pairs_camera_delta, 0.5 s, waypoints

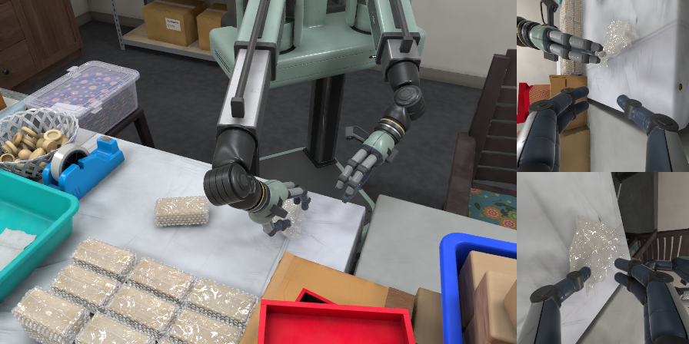R 73 86 893, 51 27 82, 54 -84 -6, 33, tips 0 -25 145, 12 24 147, -12 24 147. L 187 42 898, -59 79 -15, 24 36 90, 40, tips 0 29 146, 12 -28 146, -12 -28 146. Camera 692, -1 -76 -65

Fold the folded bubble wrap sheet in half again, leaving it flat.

R: position x=-4 y=+2 z=-2 rotation rx=+0.0 ry=-0.2 rz=+0.2 grip=-1 index index_x=+0 index_y=+0 index_z=+0 middle middle_x=+0 middle_y=+0 middle_z=+0 | L: position x=+0 y=+0 z=+0 grip=+1 thumb thumb_x=+0 thumb_y=+0 thumb_z=+0 index index_x=+0 index_y=-1 index_z=+0 middle middle_x=+0 middle_y=+0 middle_z=+0
